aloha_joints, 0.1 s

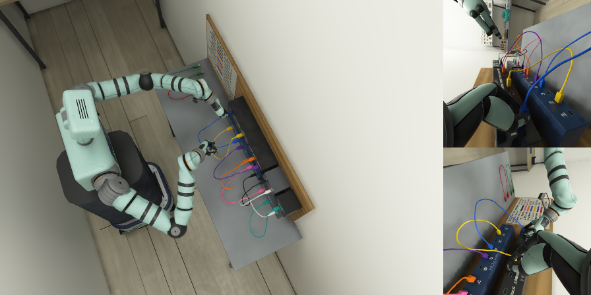R joints 47 60 -19 124 80 -86 -1, 516 -218 1123, 66 -27 -70, 38 93 0, 0, tips 13 32 105, 14 47 105, 5 37 62. L joints 79 19 -40 61 84 -65 -39, 653 -53 1092, 62 -5 -78, 1 100 -5, 2, tips 19 -28 103, 14 -48 105, 6 -38 53. Torso joints 283. Base. Camera 301 -700 2576, 16 31 -94, 91 -41 2
[1.382, 0.336, -0.705, 1.072, 1.471, -1.136, -0.681, 0.03, 0.019, -0.028, 0.103, 0.014, -0.048, 0.105, 0.006, -0.038, 0.053, 0.812, 1.049, -0.330, 2.156, 1.390, -1.495, -0.023, 0.00, 0.013, 0.032, 0.105, 0.014, 0.047, 0.105, 0.005, 0.037, 0.062, 0.283, 0.000, 0.000, 0.000]

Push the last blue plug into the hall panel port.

[1.405, 0.307, -0.684, 0.963, 1.509, -1.121, -0.789, 0.00, 0.018, -0.059, 0.088, 0.020, -0.017, 0.086, 0.006, -0.038, 0.053, 0.815, 1.042, -0.334, 2.143, 1.387, -1.491, -0.032, 0.00, 0.013, 0.032, 0.105, 0.014, 0.047, 0.106, 0.005, 0.036, 0.063, 0.283, 0.000, 0.000, 0.000]
